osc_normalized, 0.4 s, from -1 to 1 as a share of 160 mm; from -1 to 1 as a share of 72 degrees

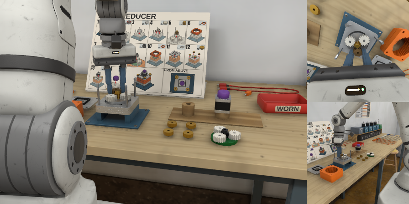R 519 59 80, 0 0 -100, -50 87 0, 25. Base. Camera -222 -220 334, 91 21 -35, 22 -97 -1

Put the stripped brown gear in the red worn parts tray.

[0.001, 0.000, 0.039, 0.000, 0.000, 0.000, 0.59, 0.000, 0.000, 0.000]
